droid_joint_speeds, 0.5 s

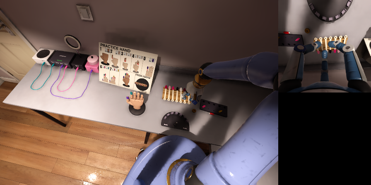R joints 5 32 29 115 -24 37 -38, 463 136 163, 3 2 -100, 22 98 3, 24, tips 0 -20 147, 17 10 147, -17 10 147. Torso joints 597. Base. Head 33 59. Camera -3 188 825, 43 28 -86, 55 -84 0

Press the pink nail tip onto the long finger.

[0.33, 0.49, -0.13, -0.43, -0.14, 0.04, -0.34, 0.84, 0.000, 0.000, 0.000, 0.000, 0.000, 0.000, 0.000, 0.000, 0.000, -0.001, 0.000, 0.000, 0.000, 0.00, 0.00]
